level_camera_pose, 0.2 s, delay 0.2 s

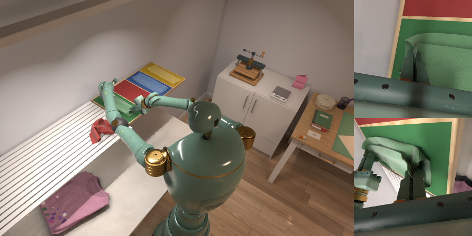R -202 1108 1175, -70 66 27, 55 74 -39, 3. L -384 1109 1297, -19 78 60, 68 54 -49, 3. Base. Camera 2302, 5 70 71, 100 -8 0
R449777544430566527555574461003 L404777574481578560568554451003 B500500500

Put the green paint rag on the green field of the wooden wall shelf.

R449779544435573523560567457003 L403779575478576562566558452008
